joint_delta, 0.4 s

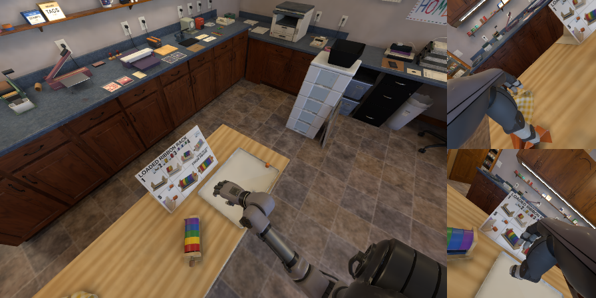R joints -17 3 120 16 -47 -16, 439 -241 203, 34 8 -94, 91 22 35, 46, tips 15 16 124, 23 77 125, 5 78 125, -14 86 122, -37 88 108. L joints -35 44 128 16 -49 32, 350 376 224, 6 -2 -100, -100 4 -6, 95, tips 15 8 124, 25 -101 125, 5 -102 125, -16 -102 122, -39 -99 105. Torso joints 599. Base. Head -42 52. Camera 216 -50 946, 46 -41 -79, -67 -74 0

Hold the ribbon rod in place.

R504591493431488585500i500500500m500500500r500492499l503490502 L482373532491565361485t500491501i500507500m500508500r500508500l502508503 B500500500
